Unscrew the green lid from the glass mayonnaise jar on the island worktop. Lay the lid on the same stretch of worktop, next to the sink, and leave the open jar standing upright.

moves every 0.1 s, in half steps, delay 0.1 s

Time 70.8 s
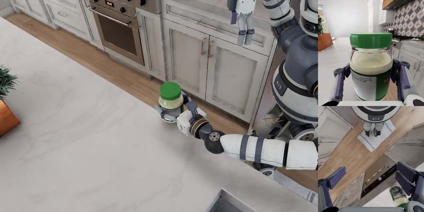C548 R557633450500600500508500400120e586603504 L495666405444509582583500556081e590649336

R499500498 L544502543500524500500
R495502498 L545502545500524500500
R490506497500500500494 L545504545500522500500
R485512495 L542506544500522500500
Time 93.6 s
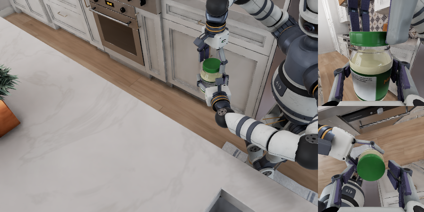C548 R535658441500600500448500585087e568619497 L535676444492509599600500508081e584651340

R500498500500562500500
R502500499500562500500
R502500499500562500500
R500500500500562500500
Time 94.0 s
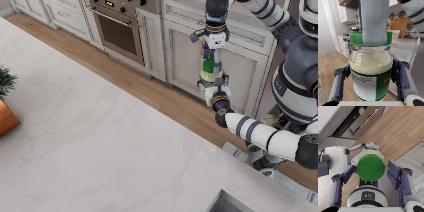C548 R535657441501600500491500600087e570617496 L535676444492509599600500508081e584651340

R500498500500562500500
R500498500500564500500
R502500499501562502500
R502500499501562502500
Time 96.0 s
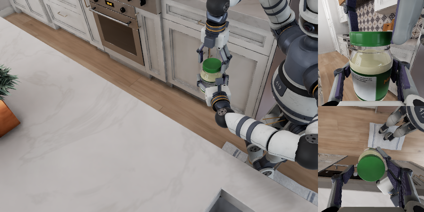C548 R535658441500600500578500438087e584607488 L535676444492509599600500508081e584651340

hold
L500496500
R502500499
hold
hold
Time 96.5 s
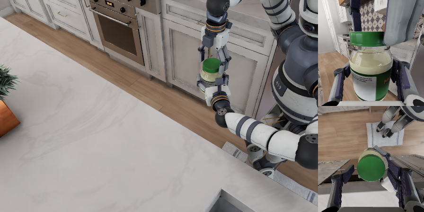C548 R535657441500600500570500429087e584607487 L535676444492509599600500508081e584651340

hold
R500500500500500500460
R502500499500500500460
R502500499500500500460
hold
R501500502500500500460
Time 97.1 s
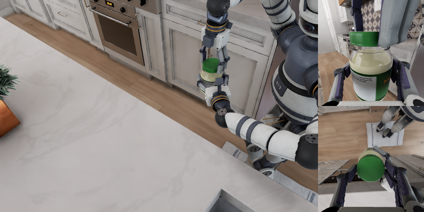C548 R535657441500600500571500429070e584607487 L535676444492509599600500508081e584651340

R500500500500500500490
R500500500500500500490
R500500500500500500490
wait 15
R502500499500486500500
R502500499500454500500
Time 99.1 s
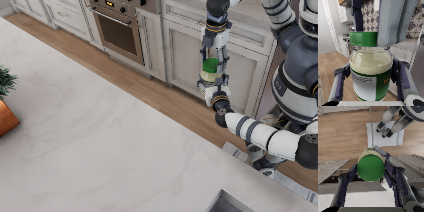C548 R535657441500600500571500429070e584607487 L535676444492509599600500508081e584651340

R502500499500428500500
R500500500499420498500
R500500500499420498500
R500500500500420500500
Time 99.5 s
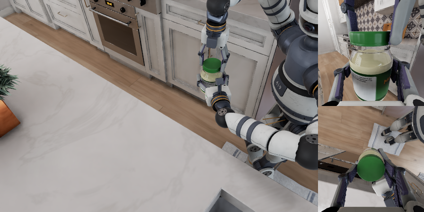C548 R535657441500600500594500466070e582608490 L535676444491509599600500509081e584651340

R502500499500418500500
R502500499500418500500
R500500500500420500500
R501500502500420500500
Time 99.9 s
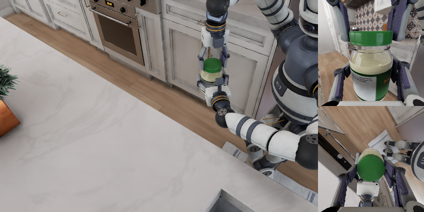C548 R535657441500600500597500526070e578610492 L535676444492509599600500508081e584651340

R501500502500420500500
R500500500500420500500
R502498499500420500500
R502500499500418500500
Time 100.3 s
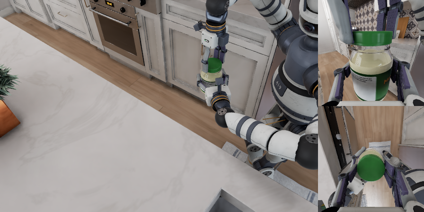C548 R535657441500600500560500580070e575612494 L535676444492509599600500508081e584651340

R502500499500420500500
R500500500500420500500
R500498500500420500500
R500498500500420500500
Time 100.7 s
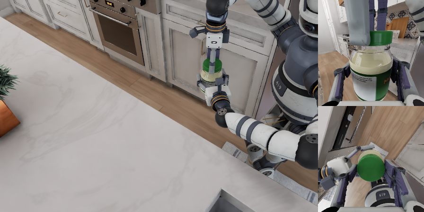C548 R535657441500600500512500599070e573614495 L535676444492509599600500508081e584651340

R503500501502420499500
R503500501502420499500
R500500500500420500500
R500500500499436498500
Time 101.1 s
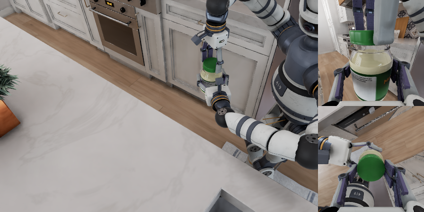C548 R535657441500600501447499585070e570617496 L535676444492509599600501508081e584651340

R500500500500466500500
R502500499500490500500
hold
hold
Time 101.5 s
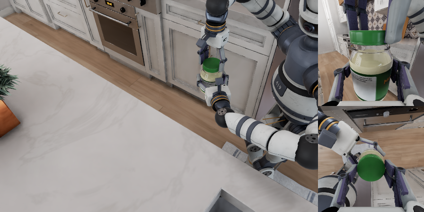C548 R535657441500600500429500571070e569617496 L535676444492509599600500508081e584651340

R500500500500500500500
R500498500
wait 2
R500498500
hold
R502498499
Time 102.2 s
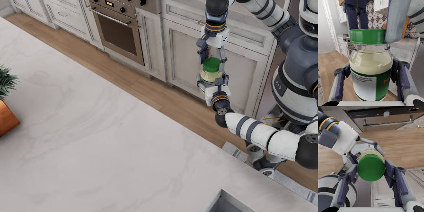C548 R535656441500600500429500571070e569617496 L535676444492509599600500508081e584651340

R502498499
hold
R500498500
R501498502
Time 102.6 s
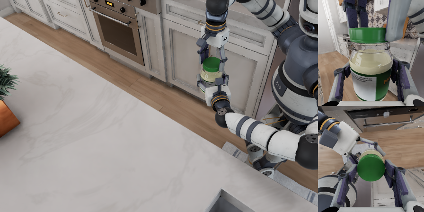C548 R535656441500600500429500571070e569617496 L535676444492509599600500508081e584651340

R501496502
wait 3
R502500499
hold
hold
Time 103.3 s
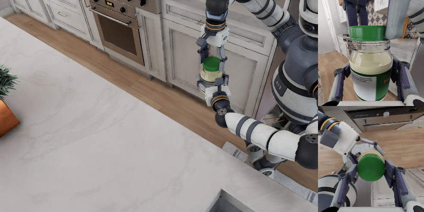C548 R535656441500600500429500571070e569617496 L535676444492509599600500508081e584651340

R500498500
R500496500
R502492499
R502490499
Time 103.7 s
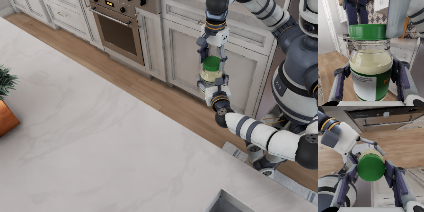C548 R535655441500600500429500571070e570617496 L535676444492509599600500508081e584651340

R500488500
R500488500
R502488499
R502488499
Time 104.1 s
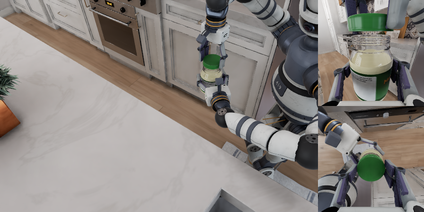C548 R535652441500600500429500571070e570616494 L535676444492509599600500508081e584651340

R502488499
R501488502
R501488502
R500488500
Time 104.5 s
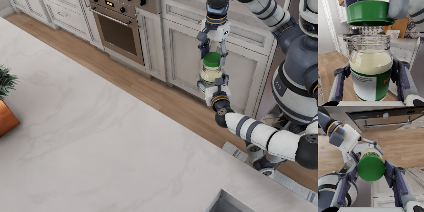C548 R535650441500600500429500571070e571616493 L535676444492509599600500508081e584651340

R501488497
R502488499
R500490500
R500494500
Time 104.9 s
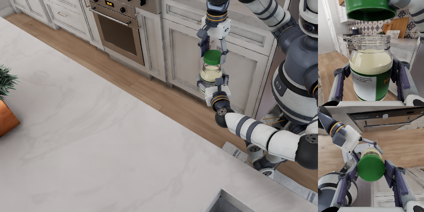C548 R536648441500600500429500571070e572616492 L535676444492509599600500508081e584651340

R500496500
hold
hold
hold
L496496495
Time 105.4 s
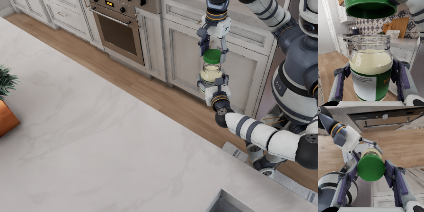C548 R535647441500600500429500571070e572616491 L535676444492509599600500508081e584651340

L490494491
L486492486
L484492485500498500500
L478492480
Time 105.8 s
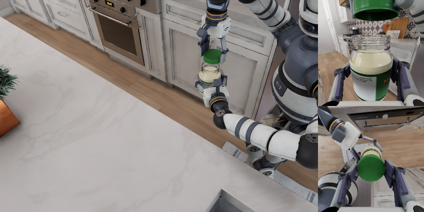C548 R535647441500600500429500571070e572616491 L532675442492509599600500508081e584651340

L474490476500496500500
L467486469500494500500
L463484465500492500500
L460484461500490500500
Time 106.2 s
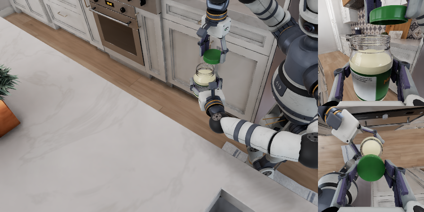C548 R535647441500600500429500571070e572616491 L525673435488509599599500512081e585649340

L458486460500486500500
L459484460500484500500
L459482460500484500500
L461482459500482500500
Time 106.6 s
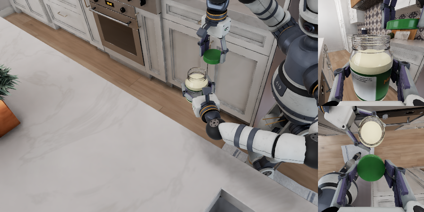C548 R535647441500600500429500571070e572616491 L517670426478509597597500522081e587649339

L459486460500480500500
L459488460500480500500
L457488458500480500500
L458486460501478502500
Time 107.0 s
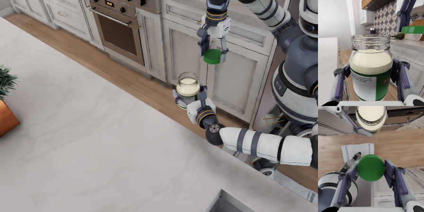C548 R535647441500600500429500571070e572616491 L509668418466509594594499534081e589648337

L458486460501478502500
L459488458500478500500
L458490456500476500500
L457490454500476500500
